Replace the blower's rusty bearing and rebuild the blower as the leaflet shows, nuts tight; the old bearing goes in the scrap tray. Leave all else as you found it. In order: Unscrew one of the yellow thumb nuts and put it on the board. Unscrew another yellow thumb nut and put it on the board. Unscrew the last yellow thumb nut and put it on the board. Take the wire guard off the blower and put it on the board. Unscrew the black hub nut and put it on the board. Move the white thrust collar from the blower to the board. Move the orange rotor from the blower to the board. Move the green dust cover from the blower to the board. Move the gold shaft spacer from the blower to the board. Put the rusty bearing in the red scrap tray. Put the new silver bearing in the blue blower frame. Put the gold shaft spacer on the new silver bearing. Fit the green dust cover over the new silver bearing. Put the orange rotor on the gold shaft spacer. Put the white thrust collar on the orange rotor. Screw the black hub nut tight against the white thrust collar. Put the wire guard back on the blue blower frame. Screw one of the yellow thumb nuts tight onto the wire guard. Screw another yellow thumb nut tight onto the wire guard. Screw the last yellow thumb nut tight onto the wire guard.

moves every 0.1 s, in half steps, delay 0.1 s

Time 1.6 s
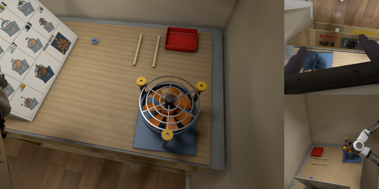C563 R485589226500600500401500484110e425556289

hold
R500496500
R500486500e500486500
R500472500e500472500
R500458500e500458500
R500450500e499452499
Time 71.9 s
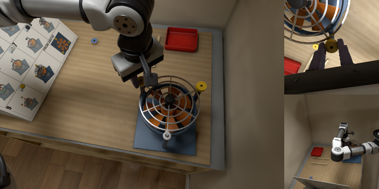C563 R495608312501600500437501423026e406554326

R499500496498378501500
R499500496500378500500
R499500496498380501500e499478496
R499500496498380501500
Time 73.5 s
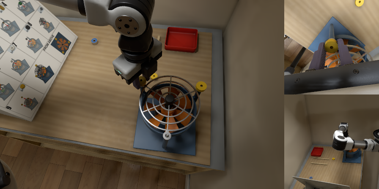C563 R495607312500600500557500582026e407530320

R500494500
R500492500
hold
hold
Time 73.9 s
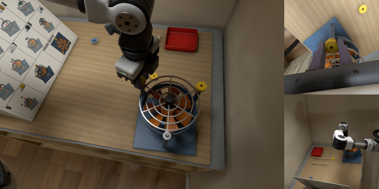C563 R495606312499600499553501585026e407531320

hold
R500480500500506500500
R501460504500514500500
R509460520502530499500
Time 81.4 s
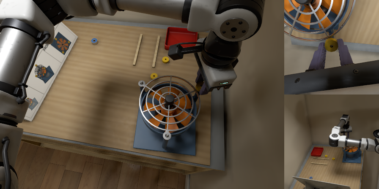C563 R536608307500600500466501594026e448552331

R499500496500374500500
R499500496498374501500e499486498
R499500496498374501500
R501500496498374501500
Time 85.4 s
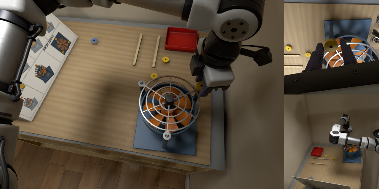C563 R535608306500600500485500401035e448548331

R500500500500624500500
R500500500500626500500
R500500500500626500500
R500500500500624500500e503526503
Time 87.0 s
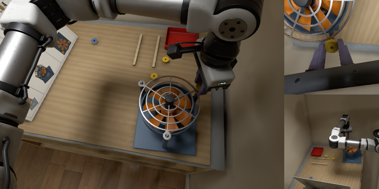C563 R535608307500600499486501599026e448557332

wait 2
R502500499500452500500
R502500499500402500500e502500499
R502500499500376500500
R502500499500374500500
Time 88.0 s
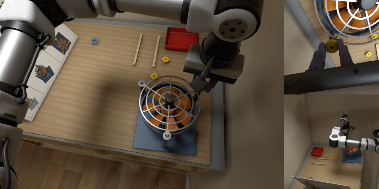C563 R535607306501600500400501503026e448553332

R501500502501374502500
R499500503501376502500
R499500503500376500500e499488498
R498500501498374501500
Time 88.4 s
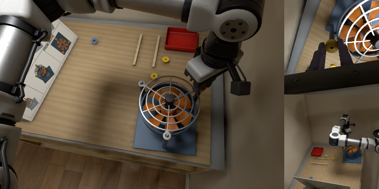C563 R536607307501600500426501433026e448550331

R498500501498374501500
R497502499498376501500
R497502499499376503500
R497502499499374503500
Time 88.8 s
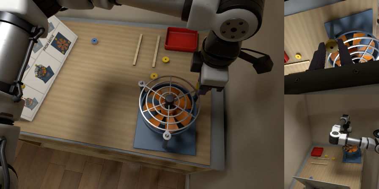C563 R536607307501600501504501400026e448546330

R497500497498374501500
R497502497498376501500e499482496
R497502497498376501500
R496502495498376501500
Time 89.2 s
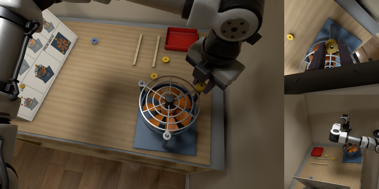C563 R536607307500600501579500439026e448541329

R498502494498376501500
R498502494498376501500
R498502494498374501500
R500502494498382501514e502478493
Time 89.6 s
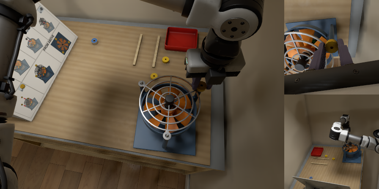C563 R535607307500600500598500522026e448535328

R501502496498424501509
R501502496498470501500
hold
R499500498500500500500
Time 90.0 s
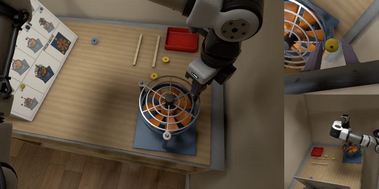C563 R535608307499600500578501562035e449534327

hold
R500500500500508500500
R501500502500548500500
R501500502500594500500
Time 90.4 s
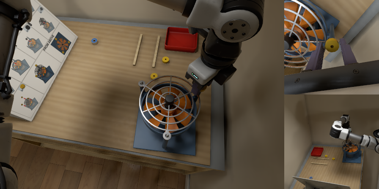C563 R535608307499600500585501552035e449535327

R500500500500620500500
R498500501500624500500
R499500498499626498500
R499500498499626498500
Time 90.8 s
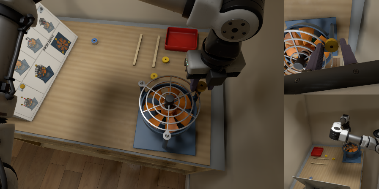C563 R535607307499600500598501481035e448540329

R499500498500626500500
R500500500500624500500
R501500502500624500500
R503502501500624500500e502530506
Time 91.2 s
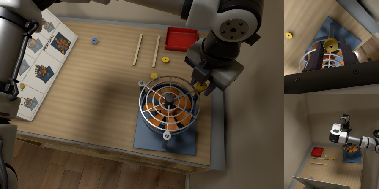C563 R535607306500600500548500412035e448545330

R502500499500626500500
R502502499500626500500
R500500500500624500500
R500500500500624500500
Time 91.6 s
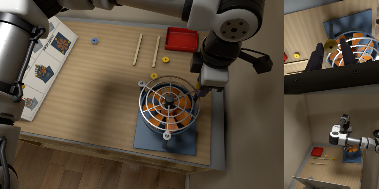C563 R535608307500600500463500407035e448549331

R498500501500626500500
R498500501500626500500
R500500500500624500500
R500500500500624500500
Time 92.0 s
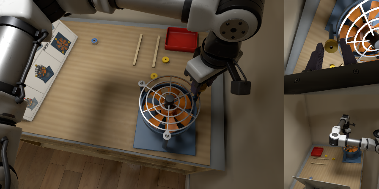C563 R535608307500600500405500468035e448552331

R500500500500626500500
R500500500500626500500
R500500500500624500500
R500500500500624500500
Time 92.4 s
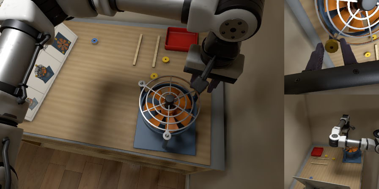C563 R535608307500600500415500553035e449555332

R500500500500624500500e503520501
R500500500500618500465
R500500500500578500500
hold
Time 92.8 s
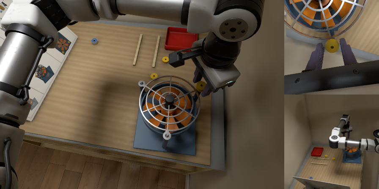C563 R535608307500600499485501599035e449558332

hold
hold
hold
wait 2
R499500498500452500500
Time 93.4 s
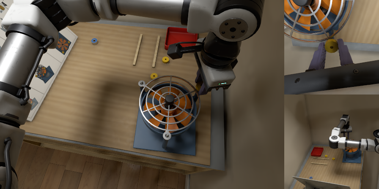C563 R535608307500600500487500599026e449558332

R499500498500404500500
R499500498500376500500
R499500498500374500500
R499500498500374500500
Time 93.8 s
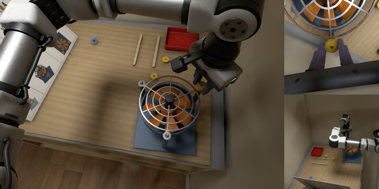C563 R535607307500600500430500572026e449555332

R499502498500374500500
R499500498500374500500e500496500
R499500498500374500500
R497500499500374500500
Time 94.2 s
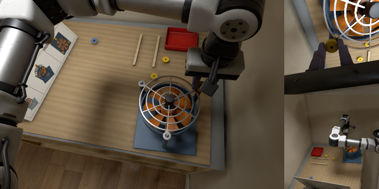C563 R535607307500600500400500493026e449553331

R497500499500374500500
R497502499500374500500
R497502499500374500500
R497502499500374500500
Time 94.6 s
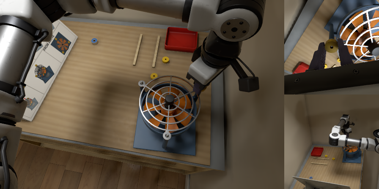C563 R535607307500600500451500413026e448550331

R497502499500374500500
R497502499500374500500
R497502499500374500500
R497502499500374500500
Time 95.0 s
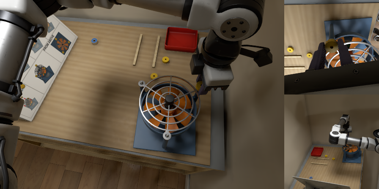C563 R535607307500600500525500403026e448545330

R497502499500374500500
R497502499500374500500
R497502499500374500500
R497502499498374501500e500480494
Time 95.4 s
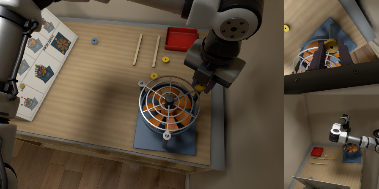C563 R535607307500600500590500457026e448540329

R499502498498374501500
R499502498500374500500
R499502498500382500515
R499502498498424501509
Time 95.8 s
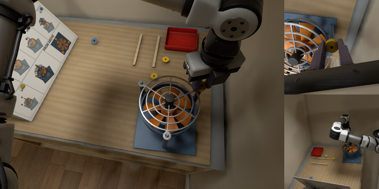C563 R535607307500600500591500542026e448535327

R499502498498468501500
hold
hold
hold
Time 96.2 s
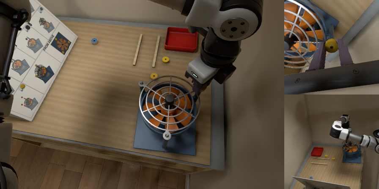C563 R535608307500600499579500562035e448534327

R500500500500508500500
R500498500500548500500
R500500500500594500500
R500500500500620500500e497534511
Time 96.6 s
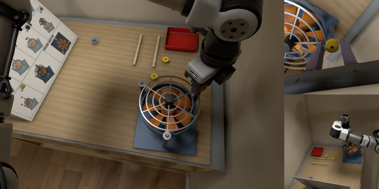C563 R535607306500600499590501544035e448536328

R500500500500626500500
R500500500500626500500
R500502500500626500500
R502500499499626498500
